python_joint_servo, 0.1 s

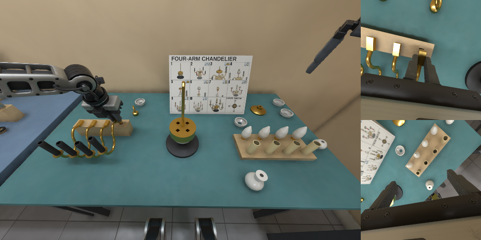R joints 153 71 -121 112 -72 104 -102, 364 -352 356, 20 -8 -98, -64 -77 -7, 110. L joints 110 55 -123 106 -95 62 -129, 480 270 113, 24 0 -97, -1 -100 0, 15. Torso joints 360. Base. Head 0 46. Camera 121 0 475, 70 0 -72, 0 -100 0
right.servo_j([2.675, 1.238, -2.107, 1.962, -1.262, 1.821, -1.778])
right.gripper.move(0.110)
left.servo_j([1.918, 0.955, -2.148, 1.851, -1.657, 1.080, -2.247])
left.gripper.move(0.015)
torso.move(0.360)
base.move(0.000, 0.000, 0.000)
head.move(-0.001, 0.800)

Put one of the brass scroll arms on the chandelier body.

right.servo_j([2.675, 1.242, -2.107, 1.965, -1.263, 1.821, -1.778])
left.servo_j([2.011, 0.965, -2.134, 1.921, -1.603, 1.165, -2.192])
left.gripper.move(0.000)
head.move(0.001, 0.797)
